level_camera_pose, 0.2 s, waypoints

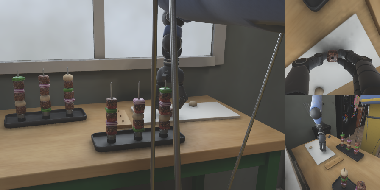R 115 372 1180, 0 100 0, -90 0 43, 29, tips 0 -26 177, 15 25 178, -15 25 178. Camera 414, 0 26 97, 100 -2 0
R529593545500600500410500543029t500500500i500500500m500500500

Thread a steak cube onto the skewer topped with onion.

R529593545500600500410500543012t500509497i500496498m500494498
